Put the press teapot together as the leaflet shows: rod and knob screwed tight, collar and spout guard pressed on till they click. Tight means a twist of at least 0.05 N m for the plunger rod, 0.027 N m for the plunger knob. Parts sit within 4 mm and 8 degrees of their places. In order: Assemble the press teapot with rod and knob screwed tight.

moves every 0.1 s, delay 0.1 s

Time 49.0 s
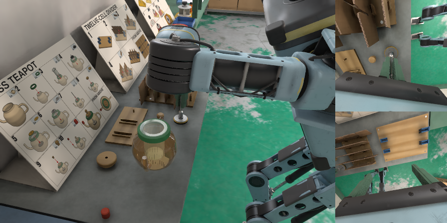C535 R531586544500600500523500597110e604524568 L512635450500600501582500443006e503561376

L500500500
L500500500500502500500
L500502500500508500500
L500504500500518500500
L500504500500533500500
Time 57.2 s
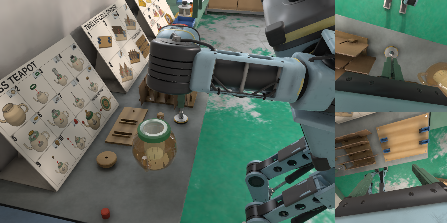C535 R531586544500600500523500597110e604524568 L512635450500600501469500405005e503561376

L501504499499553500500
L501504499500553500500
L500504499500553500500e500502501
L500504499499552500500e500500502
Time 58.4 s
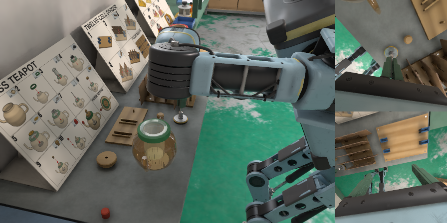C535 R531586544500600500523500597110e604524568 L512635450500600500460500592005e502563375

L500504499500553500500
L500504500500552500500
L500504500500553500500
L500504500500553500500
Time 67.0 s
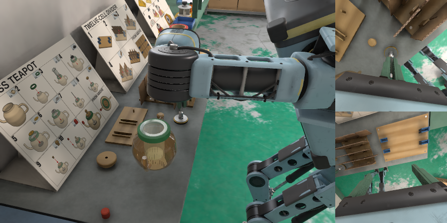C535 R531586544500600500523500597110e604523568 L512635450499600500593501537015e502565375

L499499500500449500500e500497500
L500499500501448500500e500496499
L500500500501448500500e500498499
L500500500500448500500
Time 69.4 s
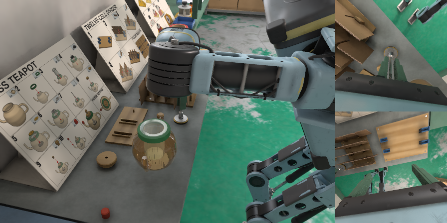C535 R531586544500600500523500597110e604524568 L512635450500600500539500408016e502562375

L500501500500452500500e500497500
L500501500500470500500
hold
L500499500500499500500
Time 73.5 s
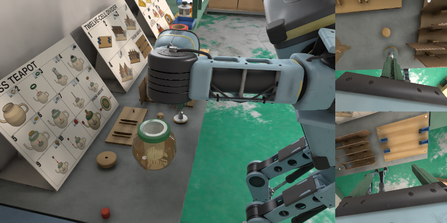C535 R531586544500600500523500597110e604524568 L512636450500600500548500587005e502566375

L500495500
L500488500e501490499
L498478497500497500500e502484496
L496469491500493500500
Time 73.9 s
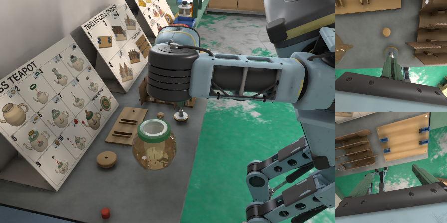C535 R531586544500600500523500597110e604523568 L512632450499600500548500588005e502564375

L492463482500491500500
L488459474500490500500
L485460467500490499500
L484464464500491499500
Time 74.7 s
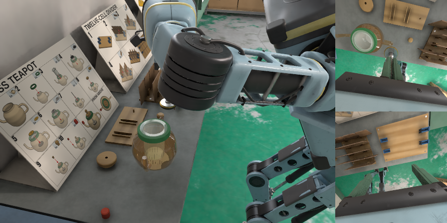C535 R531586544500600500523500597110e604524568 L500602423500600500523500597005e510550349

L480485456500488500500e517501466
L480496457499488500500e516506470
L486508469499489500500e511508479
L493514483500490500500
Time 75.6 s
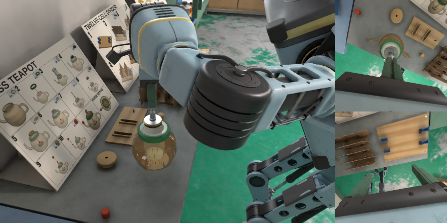C535 R531586544500600500523500597110e604523568 L491601402500600500499500600005e519553330

L501512499
L501515499
L500516500
L500520500
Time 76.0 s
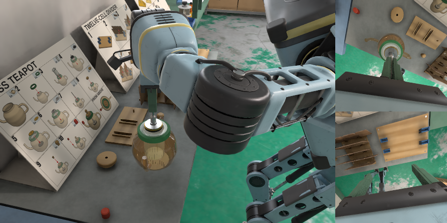C535 R531586544500600500523500597110e604523568 L491606402500600500499500600005e519555330

L500524500
L500526500
L500527500e499508500
L500527500
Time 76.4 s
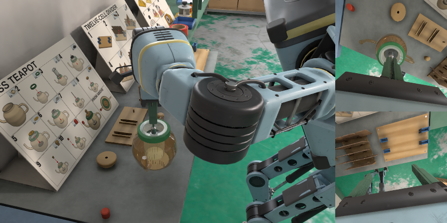C535 R531586544500600500523500597110e604523568 L491616402500600500499500600005e518559330

L501525500
L500522500
L500517500
L500509500
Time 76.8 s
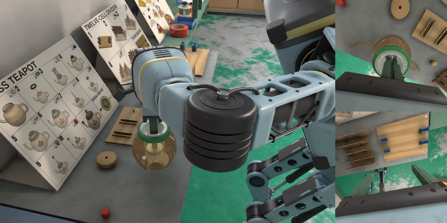C535 R531586544500600500523500597110e604524568 L491627402500600500499500600005e518563330

hold
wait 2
L499500500500500500500
hold
hold
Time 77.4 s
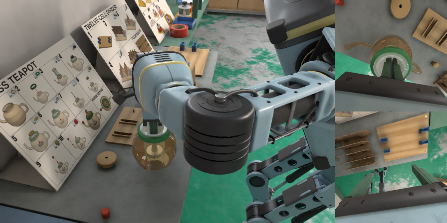C535 R531586544500600500523500597110e604524568 L491629402500600500499500600005e518564330

hold
L500500500500500500514
L500500500500500500509
hold
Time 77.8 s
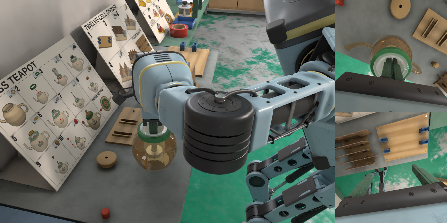C535 R531586544500600500523500597110e604524568 L491629402500600500499500600012e517564330

hold
hold
L501490500
L501475500
L500462499
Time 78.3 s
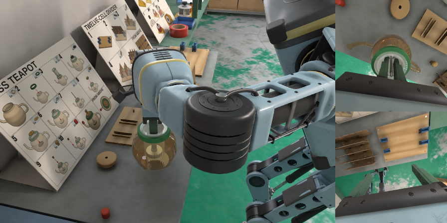C535 R531586544500600500523500597110e604524568 L491625402500600500499500600014e518564330

L499454499
L500465500
L500486500
hold
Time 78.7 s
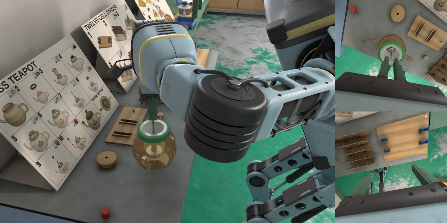C535 R531586544500600500523500597110e604524568 L491610402499600500499500600014e519558329

L500501500
L500500500500499500540
L496500500500494500540e499496503
L489500500500488500540
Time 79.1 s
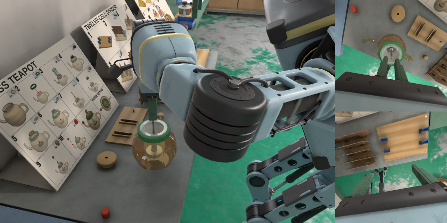C535 R531586544500600500523500597110e604524568 L491610401500600500497500600027e519558329

L479503500500484500540
L470509499500483500528
L463514498500483500500
L459519498500483500500
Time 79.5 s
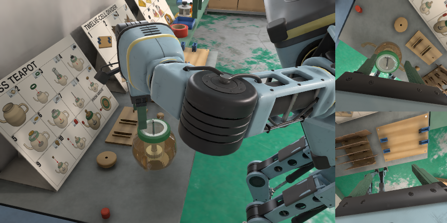C535 R531586544500600500523500597110e604523568 L480612401500600500474500597076e517557332

L458524499500483500500e488507518
L460528499500484501500
L465532499500484501500
L473536499500484501500
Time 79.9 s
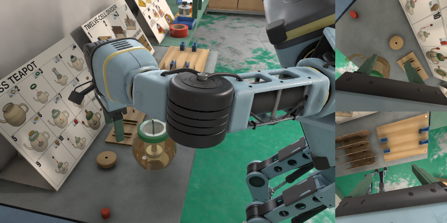C535 R531586544500600500523500597110e604524568 L462623400500600500450500587076e512561340

L483533499500487501500
L492526499500490501500
L497516500500494500500
hold
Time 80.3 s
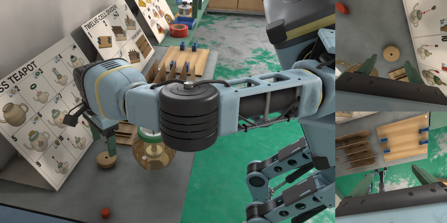C535 R531586544500600500523500597110e604524568 L456636400500600500435500576076e509568345

L500501500
hold
hold
L500509501
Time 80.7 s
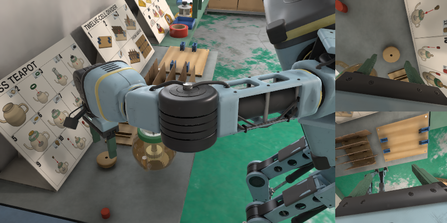C535 R531586544500600500523500597110e604524568 L456637400500600500435500576076e509569345

L500521501
L500526500
L500524500500500501500
L500516500
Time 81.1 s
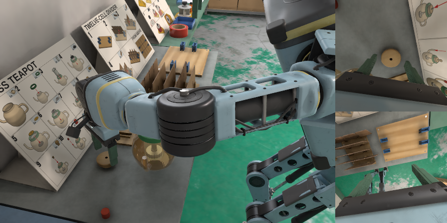C535 R531586544500600500523500597110e604524568 L456645400500600500435500576076e508572346

hold
hold
L501500500500500500474
hold
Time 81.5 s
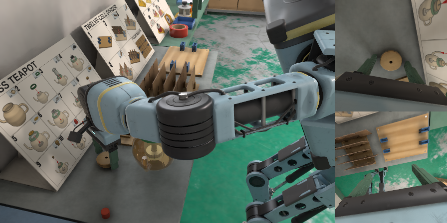C535 R531586544500600500523500597110e604524568 L456648400500600500435500576076e508574347

L500500500
hold
hold
L500496500
L500491500
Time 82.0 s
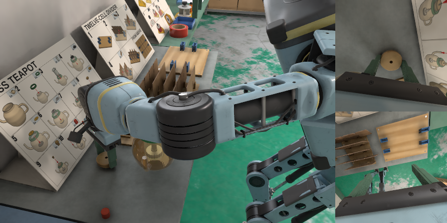C535 R531586544500600500523500597110e604524568 L456648400500600500435500576056e508574347

L500483500500500500490e500489499
L501475500
L504465501
L507458501
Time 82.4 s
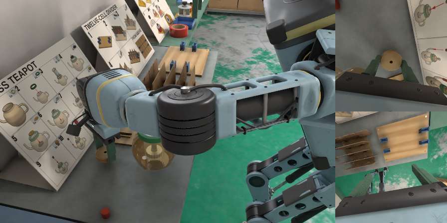C535 R531586544500600500523500597110e604524568 L456641400499600500435500576056e508570346

L512455501
L517455501
L522458501
L528462501e510481487
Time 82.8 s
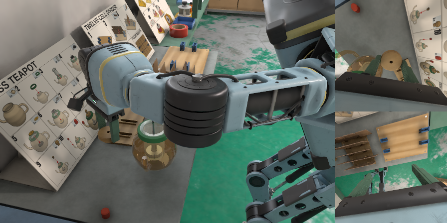C535 R531586544500600500523500597110e604524568 L461622401499600500435500576056e511562342

L534467501e511482486
L538472501e511486486
L541482501e511491486
L542489502
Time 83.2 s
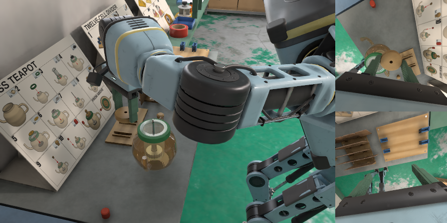C535 R531586544500600500523500597110e604523568 L476607401499600500435500576056e516555335

L535501501
L523508501
L512509501
hold
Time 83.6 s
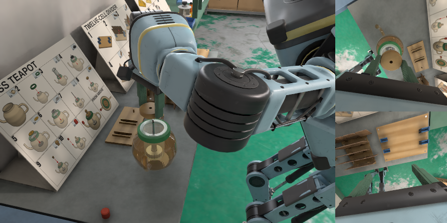C535 R531586544500600500523500597110e604524568 L490606402499600500435500576056e519554330

L500501500
hold
hold
L500502500
L499504500
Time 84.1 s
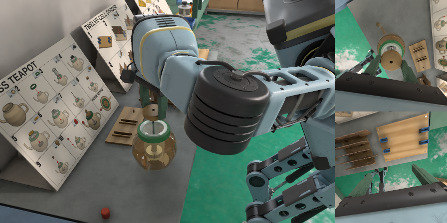C535 R531586544500600500523500597110e604524568 L491607402500600500435500576056e519555330

L499505500
L499506500
L499506500
L500506500
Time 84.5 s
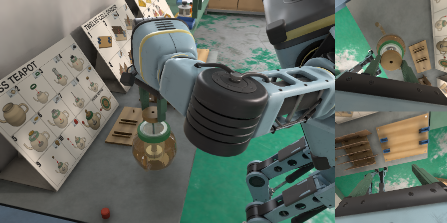C535 R531586544500600500523500597110e604524568 L491610402500600500435500576056e519556330

L500505500
L500505500
L500506500
L500506500
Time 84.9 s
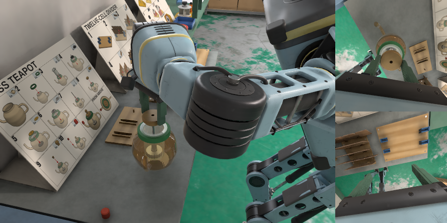C535 R531586544500600500523500597110e604524568 L491612402500600500435500576056e519557330

L500506500
L500506500
L500506500
L500505500
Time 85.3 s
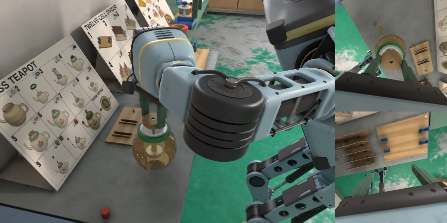C535 R531586544500600500523500597110e604524568 L491615402500600500435500576056e518558330

L500505500
L500506500
L500506500
L500505500
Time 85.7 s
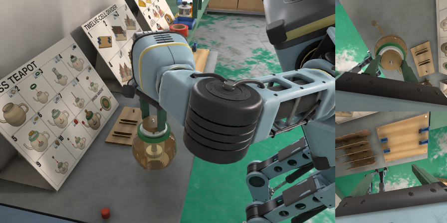C535 R531586544500600500523500597110e604524568 L491617402500600500435500576056e518559330

L500505500
L500505500
L500503500
L500500500
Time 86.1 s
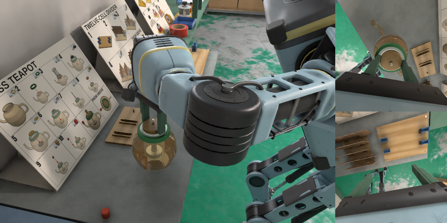C535 R531586544500600500523500597110e604524568 L491619402500600500435500576056e518560330

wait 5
L500500500500500500516
hold
hold
hold
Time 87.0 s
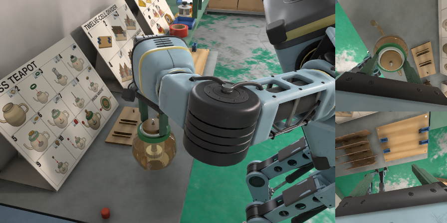C535 R531586544500600500523500597110e604524568 L491619402500600500435500576072e518560330

L500497500
L500487500
L500478502500498500500
L500476509500492500500
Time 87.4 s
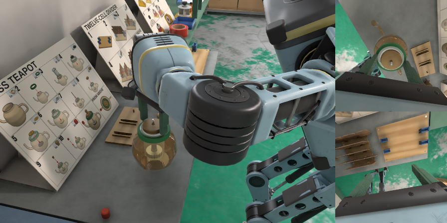C535 R531586544500600500523500597110e604524568 L491617402500600500435500576072e518559330

L501481519500487500500
L502493531500485500500
L503506540500485499500e482494534
L503515544500486500500e482497537
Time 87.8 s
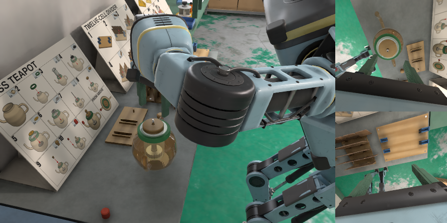C535 R531586544500600500523500597110e604524568 L491609410500600500423500564072e515555336

L503519544500487500500e483501539
L504522542500488500500
L504523540500489501500
L504528539500489500500
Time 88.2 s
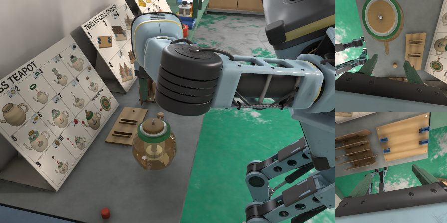C535 R531586544500600500523500597110e604524568 L493617429500600499412501547072e507555354

L503528538501489500500
L502528535501488500500
L502527529501488501500
L502524520500488501500
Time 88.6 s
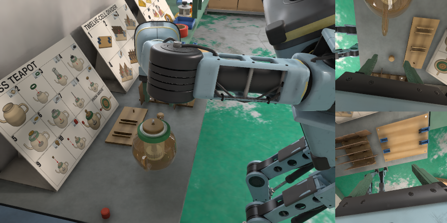C535 R531586544500600500523500597110e604524568 L494629446501600499405501530072e503561370

L501518512500489500500
L500509506
hold
L500500499
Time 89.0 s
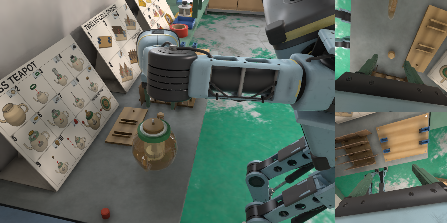C535 R531586544500600500523500597110e604524568 L494637452500600499401501516072e502566377

hold
hold
L499513499500500500470e500503501
L499525499
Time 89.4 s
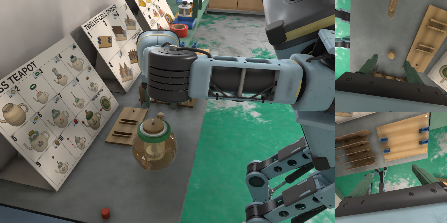C535 R531586544500600500523500597110e604524568 L494637452500600499401500516072e502566377

L500527500
L500522500
L500512500
hold
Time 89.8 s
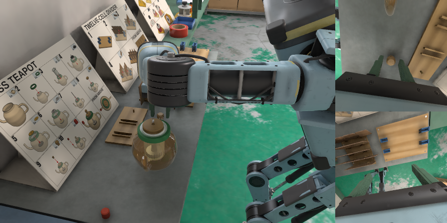C535 R531586544500600500523500597110e604524568 L494648452500600499401501516042e502571378

hold
L500500500500500500460
L500500500500500500460
L500500500500500500466
